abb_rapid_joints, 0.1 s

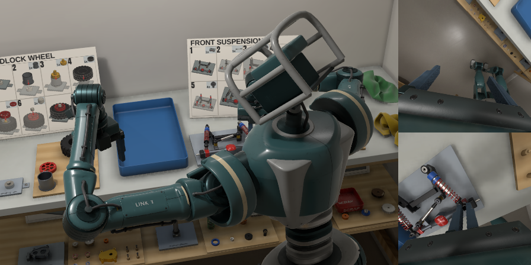R joints 71 56 -77 110 -101 91 -82, 427 -246 67, 0 0 -100, -71 -71 0, 9. L joints 128 78 -96 113 111 -115 39, 339 372 308, 0 0 -100, 0 -100 0, 110. Torso joints 405. Base. Camera -733 849 1213, 65 -49 -58, -61 -79 -3
T_ROB_R: MoveAbsJ [71.3,55.7,-77.1,110.4,-101.0,91.2,-81.5], vmax, fine, tool0;
T_ROB_R: g_MoveTo 9.3;
T_ROB_L: MoveAbsJ [128.0,77.5,-95.9,112.5,110.8,-115.2,39.4], vmax, fine, tool0;
T_ROB_L: g_MoveTo 110.0;
Set_torso [405.1];
Set_base [0.0,0.0,0.0];

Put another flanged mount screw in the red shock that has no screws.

T_ROB_R: g_MoveTo 24.3;
Set_base [-0.1,-0.1,0.0];
